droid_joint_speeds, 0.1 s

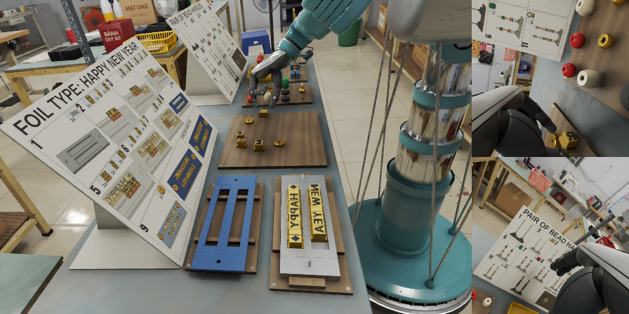R joints 42 8 -35 118 8 -114 38, 464 -89 320, 0 0 -100, 100 0 0, 96, tips 15 -12 123, 21 106 124, 4 106 125. L joints 42 9 -86 75 -1 -95 71, 427 116 35, -5 53 -85, -99 -11 0, 15, tips 15 -25 125, 15 -68 126, 6 -44 75. Torso joints 425. Base. Camera 170 821 379, 38 -73 -56, -92 -38 -13

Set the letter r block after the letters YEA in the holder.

[0.00, 0.00, 0.00, 0.00, 0.00, 0.00, 0.00, 0.00, 0.000, 0.000, 0.000, 0.000, 0.000, 0.000, 0.000, 0.000, 0.000, -0.03, 0.00, -0.01, -0.04, -0.03, 0.04, 0.03, 0.84, 0.000, 0.000, 0.000, 0.000, 0.000, 0.000, 0.000, 0.000, 0.000, 0.000, 0.000, 0.000, 0.00]
